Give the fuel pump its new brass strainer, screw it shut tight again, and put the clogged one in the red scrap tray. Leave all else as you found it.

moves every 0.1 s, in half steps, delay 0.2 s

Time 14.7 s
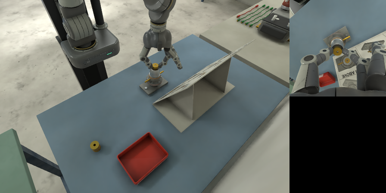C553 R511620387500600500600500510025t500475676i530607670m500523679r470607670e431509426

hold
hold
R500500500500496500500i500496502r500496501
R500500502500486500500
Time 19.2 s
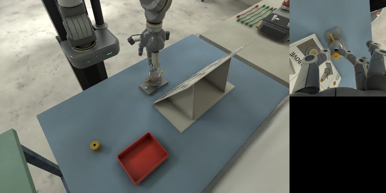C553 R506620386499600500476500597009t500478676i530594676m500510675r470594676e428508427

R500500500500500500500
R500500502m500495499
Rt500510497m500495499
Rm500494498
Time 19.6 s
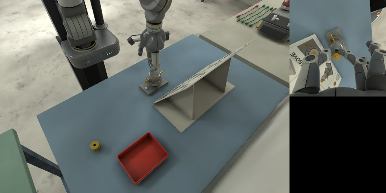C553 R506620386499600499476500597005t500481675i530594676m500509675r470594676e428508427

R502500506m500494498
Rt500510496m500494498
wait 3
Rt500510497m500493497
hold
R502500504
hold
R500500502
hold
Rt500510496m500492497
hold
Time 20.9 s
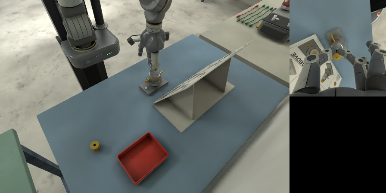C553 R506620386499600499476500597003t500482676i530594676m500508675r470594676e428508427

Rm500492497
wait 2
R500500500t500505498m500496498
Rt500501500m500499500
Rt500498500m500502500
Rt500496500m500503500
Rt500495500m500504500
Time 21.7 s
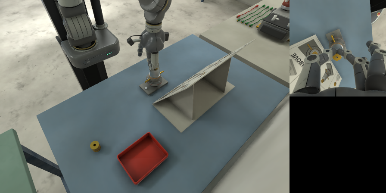C553 R506620385499600499476500597000t500484675i530594676m500508675r470594676e428508427

Rt500492500i500507497m500510501r500507497
Rt500486500i500518490m500518502r500518490
Rt500490500i500520489r500518490
Ri500516490m500511502r500516490
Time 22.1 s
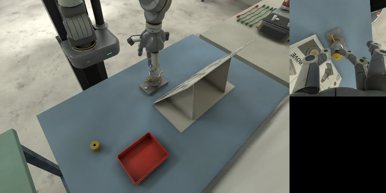C553 R506620385499600500476500597010t500479675i530595676m500512675r470595676e428508427

Ri500512491r500512492
Ri500510492r500510493
Ri500508494r500508494
Ri500505496r500506495
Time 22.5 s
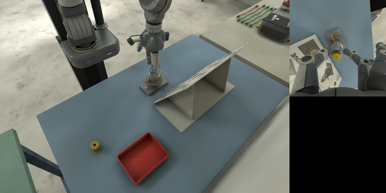C553 R506620385499600500476500597035t500469676i530618662m500528678r470617663e428508427

hold
hold
R502500500500512500500i500504497
R506500500500536500500i500505496
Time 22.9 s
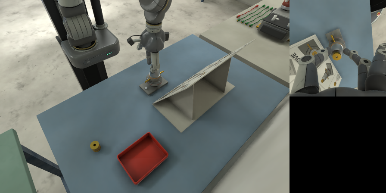C553 R506620385499600500476500597035t500469676i530621660m500528678r470624657e428508427

R508500500500554500500
R508500498500560500500i500501499
R506500498500560500500
R504500498500560500500i500501499
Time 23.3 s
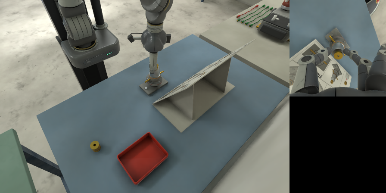C553 R507620385499600500506500600035t500469676i530625657m500528678r470624657e429509426

R504500496500560500500
R502500496500560500500
R502500496500560500500
R502500496498560500500m500495499
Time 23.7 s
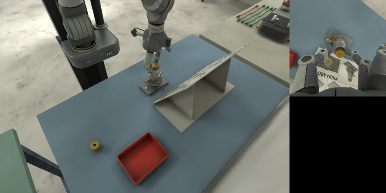C553 R508620385499600501551500586039t500469676i530623658m500531679r470624657e430509425

R500500498498558500500
R498498498498560500500m500492498
R498500496500560500500
R498500496500560500500m500491498
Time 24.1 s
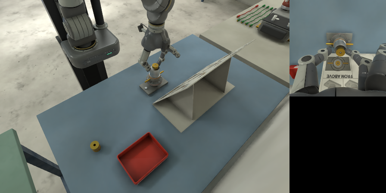C553 R508620386499600501580500560041t500469676i530623658m500533679r470624657e430509426

R498500496500560500500m500490498
R500500500500478500500m500490498
Rm500489497
hold
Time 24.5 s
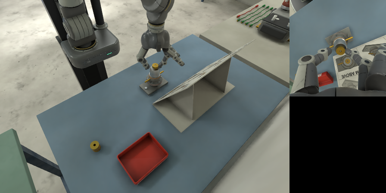C553 R508620386500600502598500520039t500469676i530623658m500532679r470624657e430509426

Rm500489497
hold
R494500500500498500500t500492500m500498498
R494500500500494500500t500490500m500501498
R496500500500490500500m500502498
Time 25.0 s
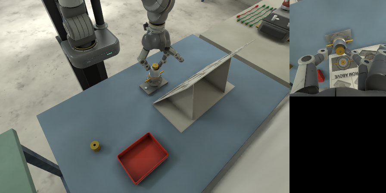C553 R509620386499600501593500537038t500469676i530623658m500530678r470624657e430509426

R498500500500490500500m500502498
R498500500500492500500m500502499
R498500500500492500500m500503500
R500500500500492500500m500503501
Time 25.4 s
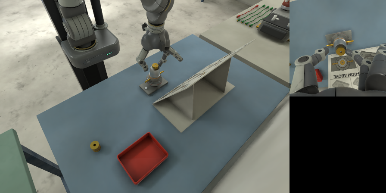C553 R508620386500600501591500541050t500460676i530623658m500533677r470624657e430509426

R500500500500490502500m500503501
R500500500500490502500m500502501
R500498500500494500500
Rm500501501
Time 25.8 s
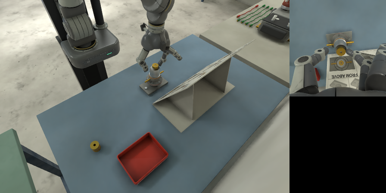C553 R508620385499600501588500547054t500459676i530623658m500537677r470624657e430509426

hold
hold
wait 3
R500500500500508500500
R500500500500532500500
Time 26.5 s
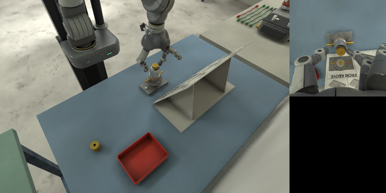C553 R508620386499600501587500550056t500459676i530623658m500538678r470624657e430509426

R500500500500550500500
R500500500500556500500
R500500500500556500500
R500500500500556500500
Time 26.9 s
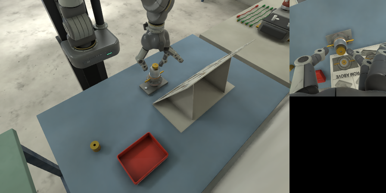C553 R508620386499600501595500530056t500459676i530623658m500538678r470624657e430509426

R500500500500556500500
R500500500500556500500
R498500500500556500500
R498500500500556500500
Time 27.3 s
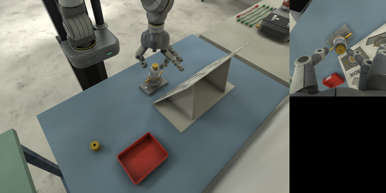C553 R508620386500600502599501486056t500459676i530623658m500538678r470624657e430509427

R500500500500556500500
R502500500500556500500
R500500500500556500500
R498498500500556500500
